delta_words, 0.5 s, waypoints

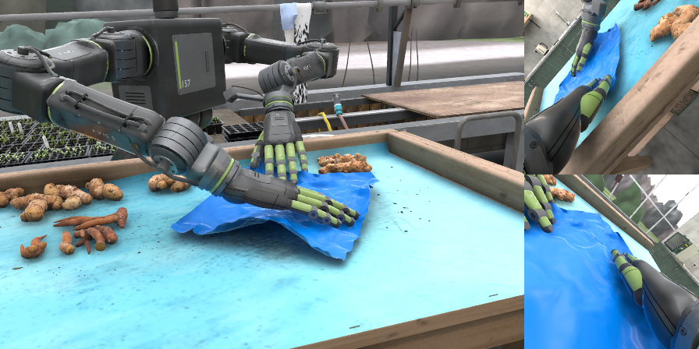R 25 317 637, 25 97 0, 97 -25 1, 29, tips 56 104 74, 27 142 99, 5 154 102, -17 143 99, -40 123 85. L 14 299 893, 1 100 -5, 0 5 100, 30, tips 55 -104 74, 26 -142 98, 4 -156 100, -17 -144 99, -39 -123 85. Camera 1181, -1 31 95, 100 5 0

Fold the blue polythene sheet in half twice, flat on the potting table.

R down 3 near 2 tipaway 0 close 1t500500500i500500500m500500500r500500500 L down 1 away 1 tipaway 1 close 1t500500501i501501501m500502503r500501500l500501501
